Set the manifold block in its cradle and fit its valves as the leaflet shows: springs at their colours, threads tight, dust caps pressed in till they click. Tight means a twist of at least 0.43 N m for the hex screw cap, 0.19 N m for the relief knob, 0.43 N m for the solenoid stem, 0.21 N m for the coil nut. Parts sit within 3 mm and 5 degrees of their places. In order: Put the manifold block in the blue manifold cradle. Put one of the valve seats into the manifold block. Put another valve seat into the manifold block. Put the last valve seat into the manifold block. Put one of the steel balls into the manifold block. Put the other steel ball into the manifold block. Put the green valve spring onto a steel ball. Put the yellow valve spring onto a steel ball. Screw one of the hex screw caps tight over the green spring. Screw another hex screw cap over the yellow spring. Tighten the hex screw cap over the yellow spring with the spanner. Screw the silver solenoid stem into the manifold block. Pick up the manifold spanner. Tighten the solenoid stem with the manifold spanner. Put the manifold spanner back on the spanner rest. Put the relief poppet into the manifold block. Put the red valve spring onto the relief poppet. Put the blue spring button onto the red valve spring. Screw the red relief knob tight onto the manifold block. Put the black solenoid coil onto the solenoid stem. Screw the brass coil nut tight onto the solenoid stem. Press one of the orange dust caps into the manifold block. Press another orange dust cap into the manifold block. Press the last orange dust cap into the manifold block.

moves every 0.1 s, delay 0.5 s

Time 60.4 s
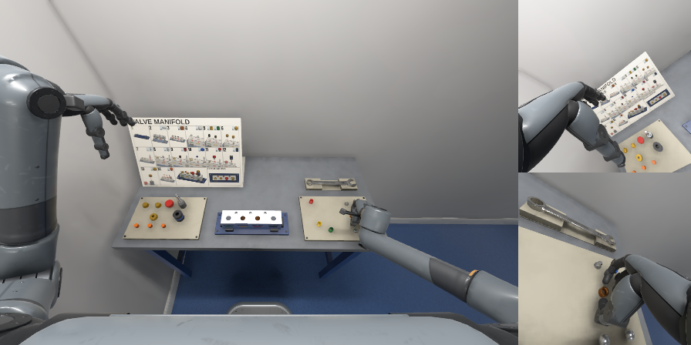C552 R599687341500600500548500588015t517524608i526568609m506544575r487540567e615593246 L411580342500600499500499400096t517513622i529394623m506393625r482393621e395599262 E500552

Ri499494499
Rt500502500i499495500
Rt501499499i500499499r500500499
Rt501503497i500496497m500500498r500500497
Rt502508496i500493495m500500497
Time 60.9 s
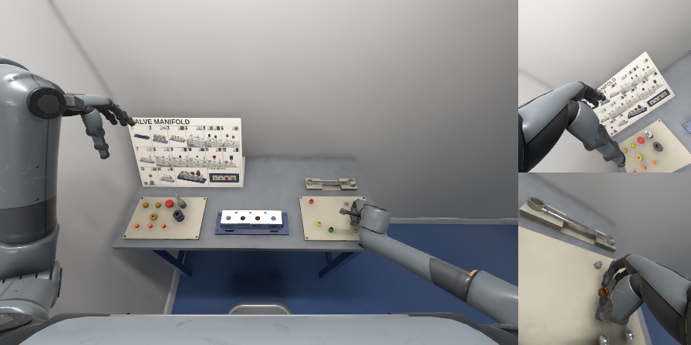C552 R599687341500600500548500588007t517529608i525562609m506544575r487540567e615593246 L411580342500600499500499400096t517513622i529394623m506393625r482393621e395599262 E500552

Rm500500497r500500497
Rt501510497i499491496m500500497r500500497
R500498500m500500497r500500497
R500494500i499490496m500500497r500500497
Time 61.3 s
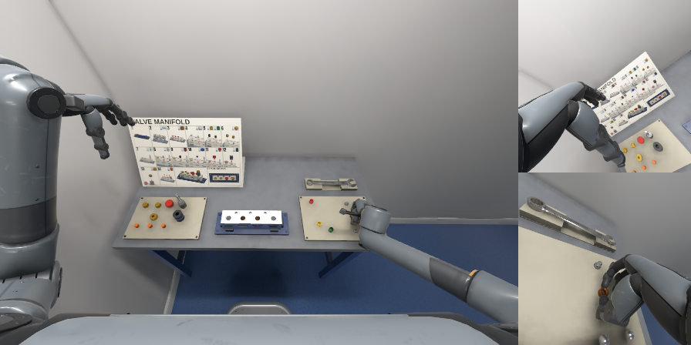C552 R599687341500600501548500588006t517529608i525559609m506544575r487540567e615593246 L411580342500600499500499400096t517513622i529394623m506393625r482393621e395599262 E500552

R500491499i499490495m500500497r500500497
R500490499
R497487500m500500497r500501498
R492481500499499500500e507488502
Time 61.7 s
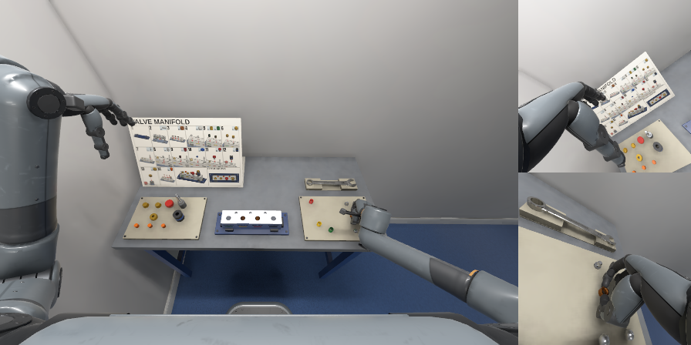C552 R599687341500600500548500588004t517531607i525558609m506544570r487540562e615593246 L411580342500600499500499400096t517513622i529394623m506393625r482393621e395599262 E500552

R480480499499497500500e506490503
R463486498500495500500m500501498r500501498e499500504
R452491497500495500500e494509505
R448493497500495500500e491513507
